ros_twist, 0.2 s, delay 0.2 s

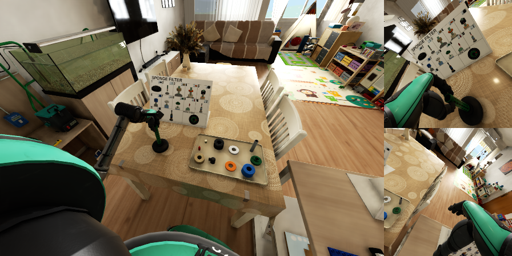R 444 -352 476, 0 0 -100, 100 0 0, 96, tips 15 -12 123, 21 106 124, 4 106 125, -13 107 122, -28 104 102. L 452 395 160, 5 1 -100, -96 -29 -6, 14, tips 15 -30 124, 24 -58 126, 7 -58 125, -10 -42 56, -22 -41 51. Base. Head 23 42. Camera 102 32 614, 64 29 -71, 39 -92 -2

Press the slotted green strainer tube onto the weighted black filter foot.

right_twist: {linear: {x: 0.000, y: 0.000, z: 0.000}, angular: {x: 0.00, y: 0.00, z: 0.00}}
right_gripper: {position: 0.096}
right_thumb: {thumb_x: 0.000, thumb_y: 0.000, thumb_z: 0.000}
right_index: {index_x: 0.000, index_y: 0.000, index_z: 0.000}
right_middle: {middle_x: 0.000, middle_y: 0.000, middle_z: 0.000}
right_ring: {ring_x: 0.000, ring_y: 0.000, ring_z: 0.000}
right_little: {little_x: 0.000, little_y: 0.000, little_z: 0.000}
left_twist: {linear: {x: -0.003, y: 0.014, z: -0.022}, angular: {x: -0.11, y: -0.01, z: 0.00}}
left_gripper: {position: 0.000}
left_thumb: {thumb_x: 0.000, thumb_y: 0.000, thumb_z: 0.000}
left_index: {index_x: 0.000, index_y: 0.000, index_z: 0.000}
left_middle: {middle_x: 0.000, middle_y: 0.000, middle_z: 0.000}
left_ring: {ring_x: 0.000, ring_y: 0.000, ring_z: 0.000}
left_little: {little_x: 0.000, little_y: 0.000, little_z: 0.000}
cmd_vel: {linear: {x: 0.000, y: 0.000}, angular: {z: 0.00}}
head: {pan: 0.00, tilt: 0.00}
